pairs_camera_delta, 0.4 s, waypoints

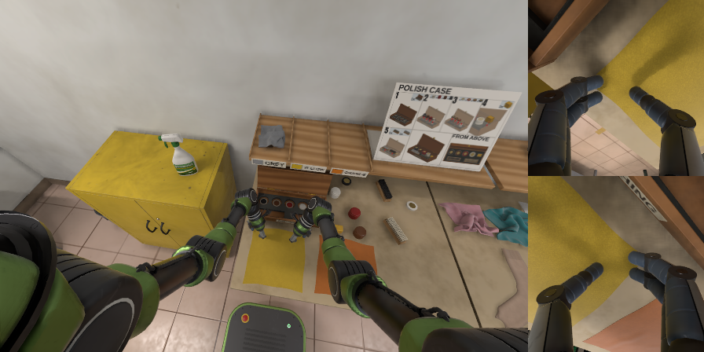R 168 293 1008, 0 59 81, 81 -48 35, 31, tips 0 -25 145, 12 23 146, -12 24 146. L -33 271 1026, 0 60 80, 59 65 -48, 32, tips 0 25 146, 12 -24 147, -12 -24 147. Base. Camera 1811, 0 -59 -80

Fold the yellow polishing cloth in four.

R: position x=+0 y=+7 z=+8 rotation rx=+0.1 ry=+0.0 rz=+0.0 grip=+1 index index_x=+0 index_y=+0 index_z=+0 middle middle_x=+0 middle_y=+0 middle_z=+0 | L: position x=+1 y=+7 z=+8 grip=+1 thumb thumb_x=+0 thumb_y=+0 thumb_z=+0 index index_x=+0 index_y=+0 index_z=+0 middle middle_x=+0 middle_y=-1 middle_z=+0 | base forward=+0 left=+0 turn_left=+0.0
